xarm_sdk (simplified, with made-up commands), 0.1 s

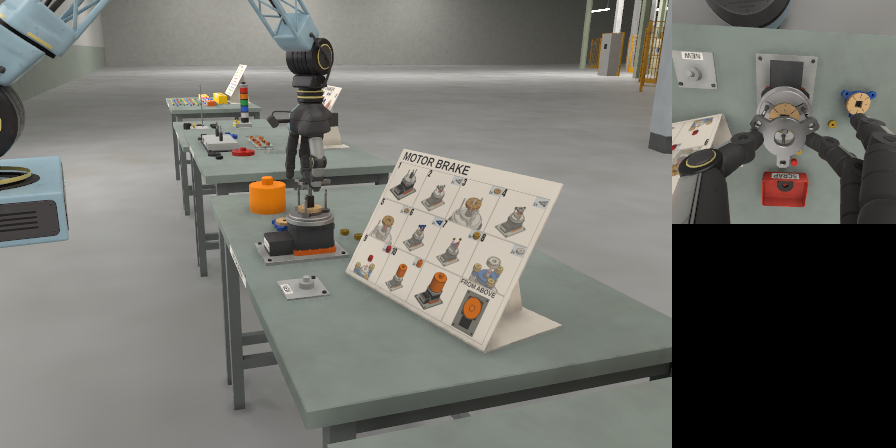R 706 179 182, 0 0 -100, 13 99 0, 51, tips 0 -38 176, 30 95 176, 0 36 178, -30 95 176. Base. Camera 186 -1097 472, 40 87 -28, 91 -42 0
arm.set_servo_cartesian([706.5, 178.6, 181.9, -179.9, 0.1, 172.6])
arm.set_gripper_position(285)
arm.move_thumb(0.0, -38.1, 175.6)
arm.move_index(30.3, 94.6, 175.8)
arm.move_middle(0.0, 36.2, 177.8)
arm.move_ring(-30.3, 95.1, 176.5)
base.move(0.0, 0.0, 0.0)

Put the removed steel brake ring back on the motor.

arm.set_servo_cartesian([706.5, 178.6, 179.3, -179.8, 0.1, 172.6])
arm.set_gripper_position(204)
arm.move_thumb(0.0, -19.1, 170.8)
arm.move_index(30.3, 94.5, 175.8)
arm.move_middle(0.0, 5.7, 168.3)
arm.move_ring(-30.3, 95.0, 176.6)
